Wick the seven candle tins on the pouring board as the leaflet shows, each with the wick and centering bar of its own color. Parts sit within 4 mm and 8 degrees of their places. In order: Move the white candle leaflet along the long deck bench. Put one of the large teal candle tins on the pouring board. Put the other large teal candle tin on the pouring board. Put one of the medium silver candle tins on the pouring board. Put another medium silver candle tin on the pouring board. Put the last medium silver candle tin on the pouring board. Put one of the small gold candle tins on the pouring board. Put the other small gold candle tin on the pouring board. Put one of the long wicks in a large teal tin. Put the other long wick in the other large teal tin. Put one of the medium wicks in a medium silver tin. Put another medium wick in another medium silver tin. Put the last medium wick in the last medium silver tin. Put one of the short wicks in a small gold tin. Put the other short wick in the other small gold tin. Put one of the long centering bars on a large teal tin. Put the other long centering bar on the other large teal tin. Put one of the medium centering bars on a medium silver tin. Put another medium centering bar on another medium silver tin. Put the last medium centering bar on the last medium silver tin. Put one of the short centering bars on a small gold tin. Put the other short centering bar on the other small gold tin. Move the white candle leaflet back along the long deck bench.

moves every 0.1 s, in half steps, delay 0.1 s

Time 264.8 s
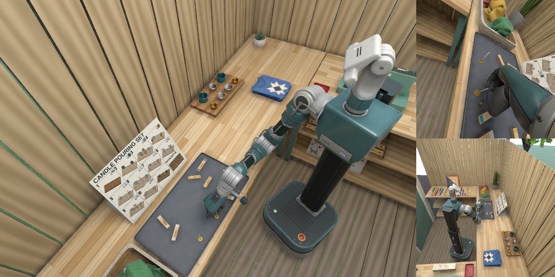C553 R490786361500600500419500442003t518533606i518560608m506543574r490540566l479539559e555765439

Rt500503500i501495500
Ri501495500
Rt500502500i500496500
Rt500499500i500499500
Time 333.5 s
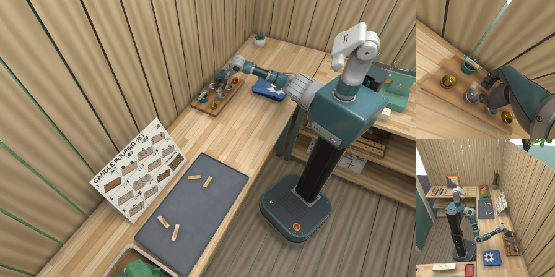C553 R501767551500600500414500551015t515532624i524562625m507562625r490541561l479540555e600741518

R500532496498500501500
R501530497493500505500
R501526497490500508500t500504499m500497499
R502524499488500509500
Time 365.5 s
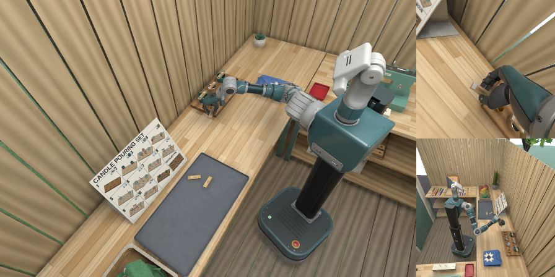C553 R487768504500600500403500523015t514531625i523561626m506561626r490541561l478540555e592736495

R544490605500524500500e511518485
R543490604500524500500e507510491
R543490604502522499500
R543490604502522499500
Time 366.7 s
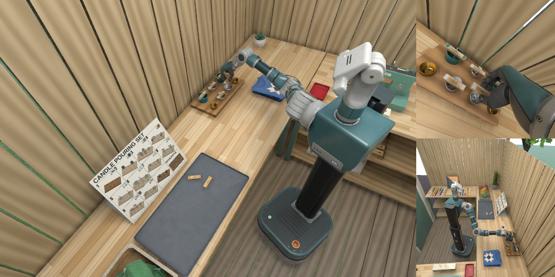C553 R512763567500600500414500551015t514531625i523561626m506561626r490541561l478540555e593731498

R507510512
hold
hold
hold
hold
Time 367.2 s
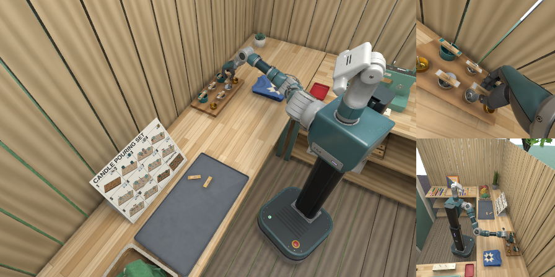C553 R513765570500600501414500551015t514531625i523561626m506561626r490541561l478540555e591730499

R498498496
R496498495
hold
R498498494
hold
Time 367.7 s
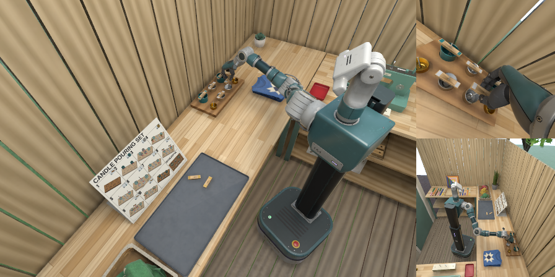C553 R513765570500600501414500551015t514531625i523561626m506561626r490541561l478540555e591730499

hold
hold
R498514496
R496530495503500501500
R498536494
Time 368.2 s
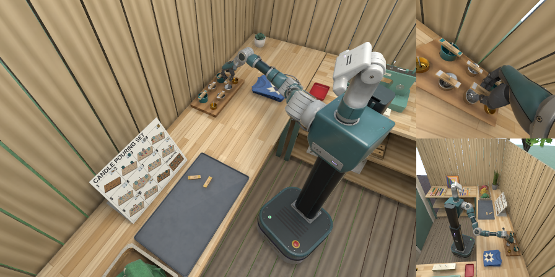C553 R513767570500600501414500551015t514531625i523561626m506561626r490541561l478540555e591731499

R498532496499500503500
R501528497493500505500
R501528497490500506500
R504524498488500507500
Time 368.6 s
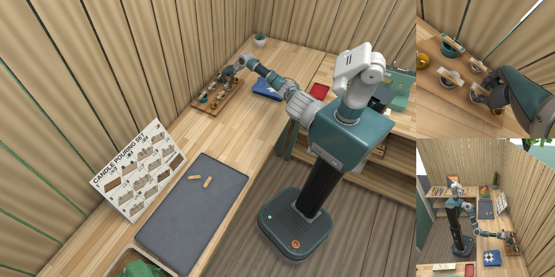C553 R512773570498600498414499551015t514531625i523561626m506561626r490541561l478540555e590734497

R501522497488500507500
R501516497
R499510498
R500504500502500499500
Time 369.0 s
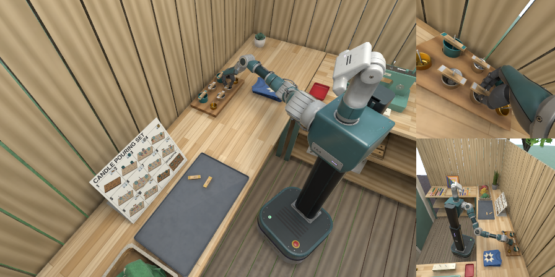C553 R513778569494599492414499551015t514531625i523561626m506561626r490541561l478540555e588735497

R501502502506500498500
R501502497512500493500
R499504492517500489500
R496502491514500492500
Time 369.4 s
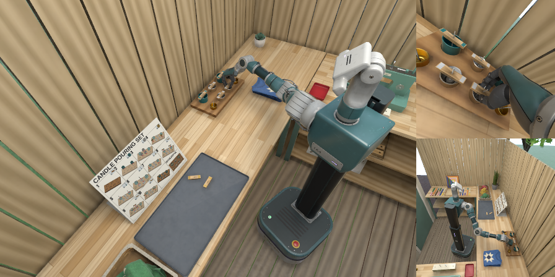C553 R513779570497600497414499551015t514531625i523561626m506561626r490541561l478540555e588735497

hold
hold
hold
hold
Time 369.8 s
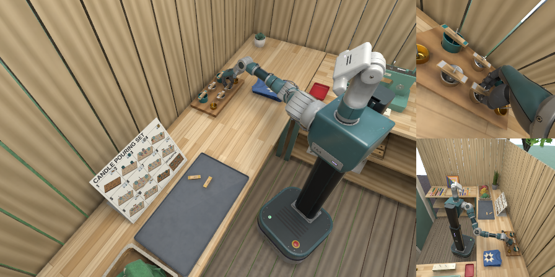C553 R513779570500600502414499551015t514531625i523561626m506561626r490541561l478540555e590736496

Rt500503499
Rt500501500i500499500m500499500
Rt500499500i500501500m500501500
Rt500499500i500502500m500502500
Rt500498500i500502500m500503500
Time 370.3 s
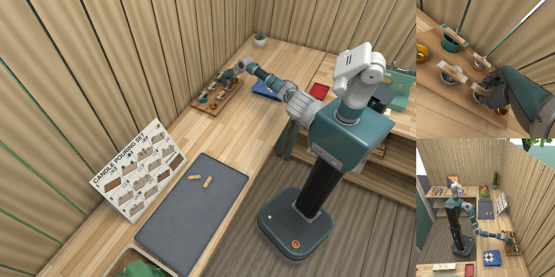C553 R513779570499600502414499551017t514530625i523562626m506561626r490541561l478540555e590736496

Rt500498500i500503500m500503500
Rt500497500i500504500m500504500
Rm500504500
Rt500497500i500503500
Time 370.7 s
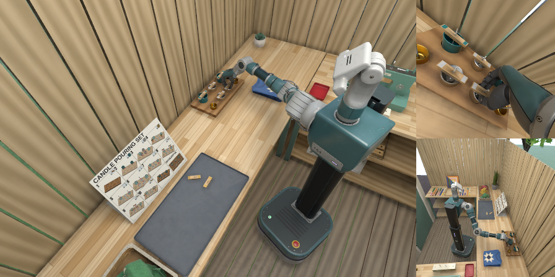C553 R513779570499600502414499551021t514529624i523564625m506565625r490541561l478540555e590736496

Rt500496500i500503500m500503500
hold
R501494497i500503501m500502501
R500484496t501496501i500503501
R499466492i500503501m500500501
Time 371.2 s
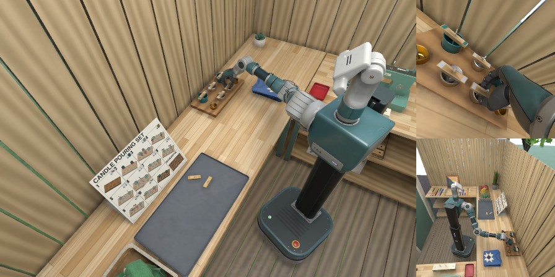C553 R513778570500600502414499551026t514526624i523567626m506568626r490541561l478540555e590736496

R494450481i500503500m500501500r500500502l500500501
R483440453t500500499i500501499r500499503l501499502
R471442425t500501499m500500499l501499503
R464458402t500501500r500500502
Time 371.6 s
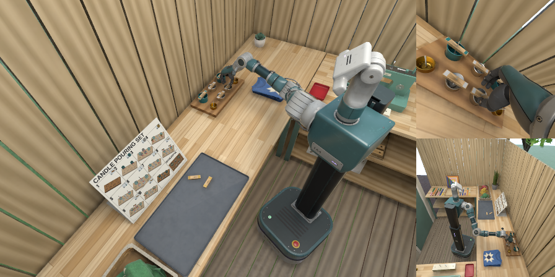C553 R510769564499600502414499551030t515524624i523569625m506569626r490540563l478539557e592734497

R462476392i501499500r500500502l500500502
R458492388r500500502
R458498388
R459504389497498499500r500500501
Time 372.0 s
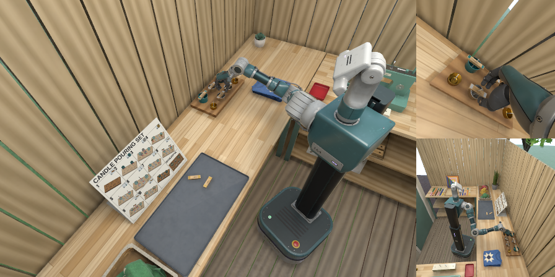C553 R503765543499600502414498551028t515525625i524568625m506568625r490540565l478539559e596738493

R460506389
R460506387
R460504387
R459504389
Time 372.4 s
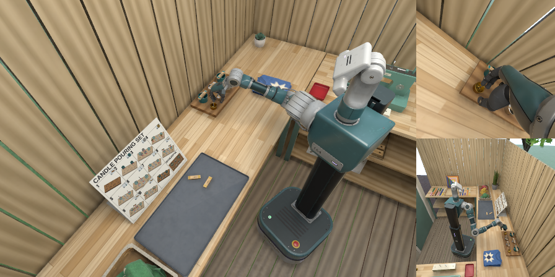C553 R495766520500600501414499551028t515525625i524568625m506568625r490540566l478539559e594743489

R459504389
R458506388
R460506387497498499500
R460504387e450514490
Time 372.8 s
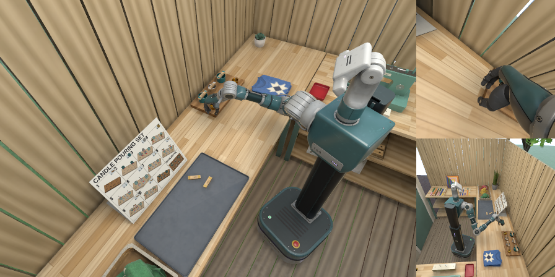C553 R487767498500600501414499551028t515525625i524568625m506568625r490540566l478539559e588748486

R460504389e446512490
R460504389e440514486
R460506389e436514481
R460506389
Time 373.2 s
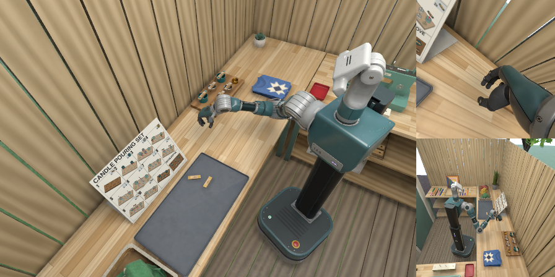C553 R479768476500600501414500550028t515525625i524568625m506568625r490540566l478539559e577751483

R460504389498498501500
R460504389
R460504389
R462506388
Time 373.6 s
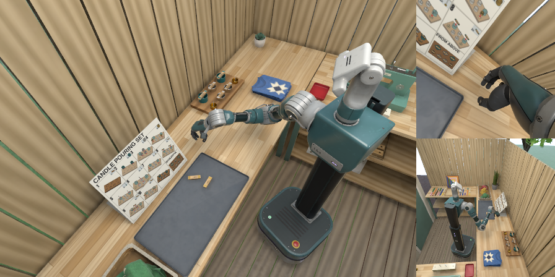C553 R470769454500600500413500550028t515525625i524568625m506568625r490540566l478539559e563754477

R463504390e426506451
R466504397
R469502409498498501500
R478502431
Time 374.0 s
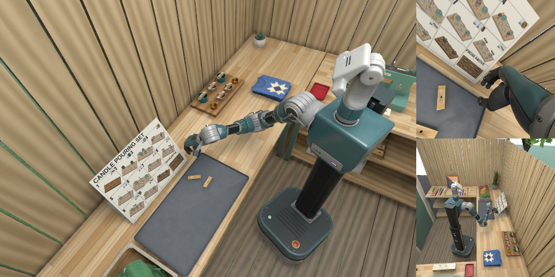C553 R463771433500600500414500550028t515525625i524568625m506568625r490540566l478539559e548756467

R487500453
R495500478500500500500
hold
hold
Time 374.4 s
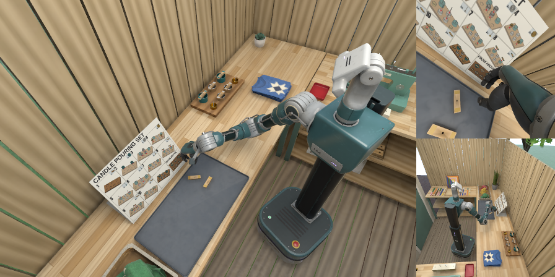C553 R460771424500600500413500550028t515525625i524568625m506568625r490540566l478539559e542756460

hold
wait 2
R505498502
hold
hold
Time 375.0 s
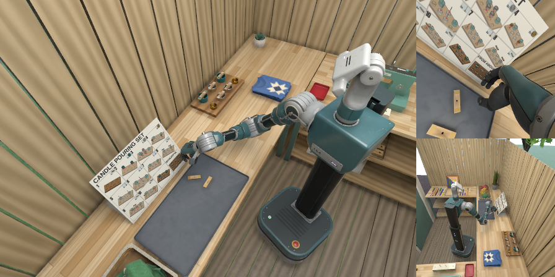C553 R460771425500600500413500550028t515525625i524568625m506568625r490540566l478539559e542756460

hold
B500501500
B498509500
B495524501
B492541501
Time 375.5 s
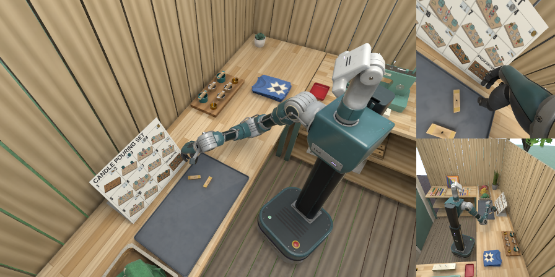C553 R460771425500600500413500550028t515525625i524568625m506568625r490540566l478539559e543756459

R510494494 B490551501
B490552501
B491544501
B494529501
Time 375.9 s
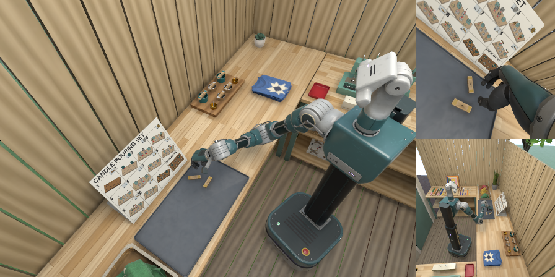C553 R475770411500600500413500549028t515525625i524568625m506568625r490540566l478539559e557757447

hold
hold
hold
hold
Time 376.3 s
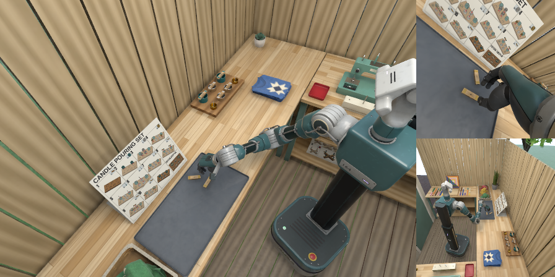C553 R481771406500600500413500549028t515525625i524568625m506568625r490540566l478539559e562756442

hold
hold
hold
hold
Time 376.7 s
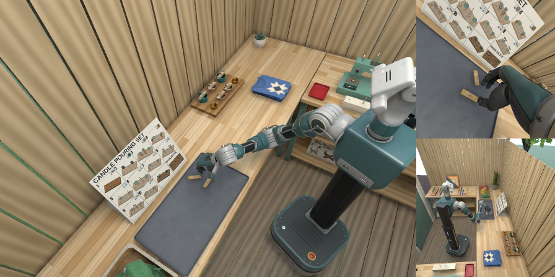C553 R480771406500600500413500549028t515525625i524568625m506568625r490540566l478539559e562756442

R501518497
R500538496
R502564495
R500576496
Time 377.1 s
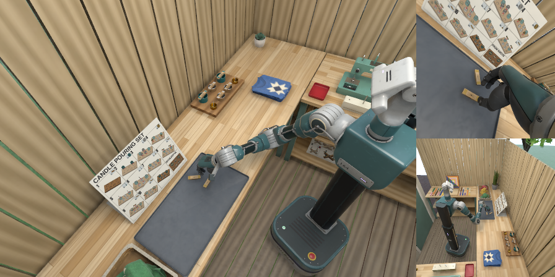C553 R480775406500600500413500549028t515525625i524568625m506568625r490540566l478539559e563757442

R503572497
R502556499
R502538499
R502526499
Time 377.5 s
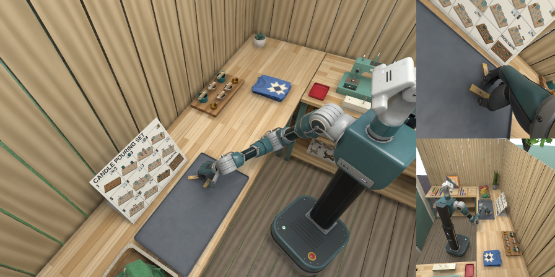C553 R480789406500600500413500549028t515525625i524568625m506568625r490540566l478539559e568760440

R504514498
hold
hold
R504502500
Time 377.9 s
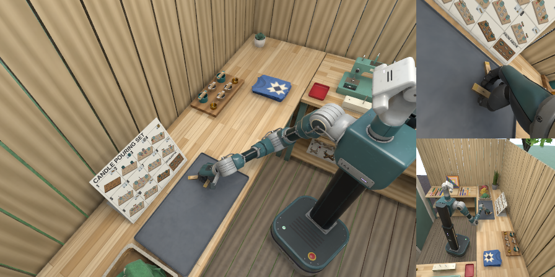C553 R480791405500600500413500549028t515525625i524568625m506568625r490540566l478539559e569761440

R504496500t500504500i500498500m500498500
Rt500509500i500492500m500492500
R502496499t500505499i500496500m500497500
Rt500505499i499498500m500498500r500500498l501500499
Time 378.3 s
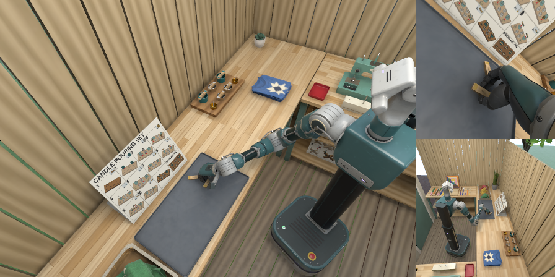C553 R480791406500600500413500549018t515531625i524563625m506563625r490540566l478539559e569761440

R502496499t500504499i499499500m500499500r500500497l501500497
Rr500500497
R502488499i500498499m500498499r500500497
R502474499t501503499i500497499m500498499r500501498l500501498e490492508
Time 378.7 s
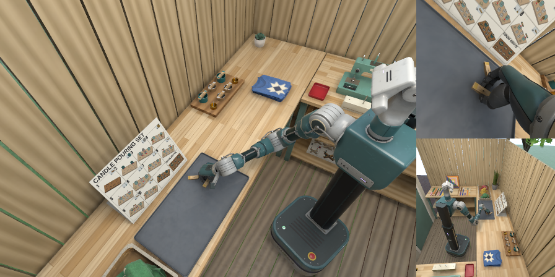C553 R480790406500600500413500549015t515533624i523563625m506563625r490540563l479539557e569761440

R502458499
R503448501r500501499
R503454501i500498500
R502472499
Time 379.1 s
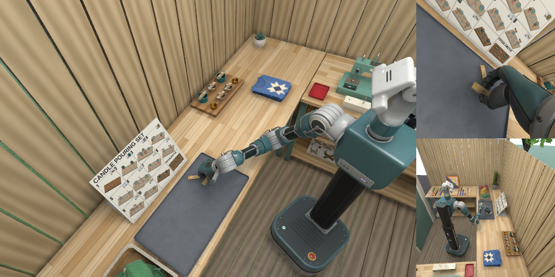C553 R480782406500600500413500549015t515533624i524563625m506562625r490541561l479540555e567759441

hold
hold
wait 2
R505496524
R507492553
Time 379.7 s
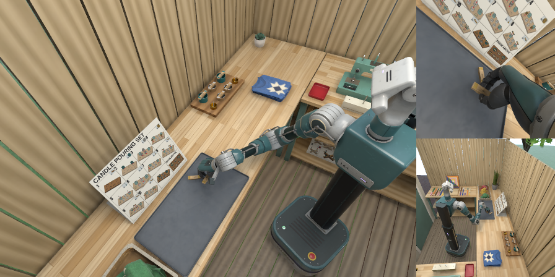C553 R480781406500600500413500549015t515533624i524563626m506562625r490541561l479540555e565759441

R509488585
R511486606
R511484617500502500500
R512482618
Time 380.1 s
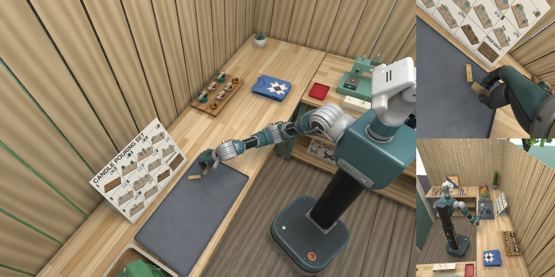C553 R481779420500600500413500549015t515533624i524563626m506562625r490541561l479540555e571756450

R512484618e542474556
R512484618
R512482618501502502500
R512484618
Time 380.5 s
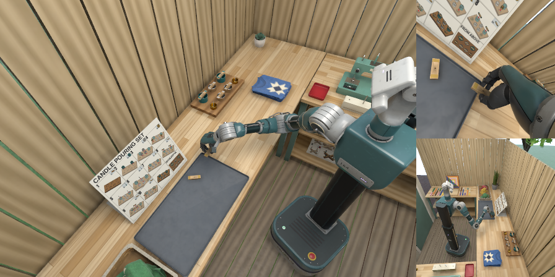C553 R483776444500600500413500550015t515533624i524563626m506562625r490541561l479540555e580751461

R512484618
R512484618
R512484618t499504499
R512484618
